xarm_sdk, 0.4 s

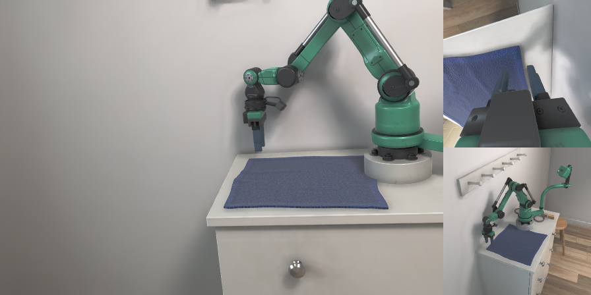R 140 -319 47, 0 0 -100, -75 -66 0, 33. Camera 892 661 402, -52 -81 -28, -82 56 -10
arm.set_servo_cartesian([139.8, -319.0, 46.9, 180.0, 0.1, -48.6])
arm.set_gripper_position(369)

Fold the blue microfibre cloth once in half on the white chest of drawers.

arm.set_servo_cartesian([138.4, -319.5, 31.3, 180.0, 0.1, -48.4])
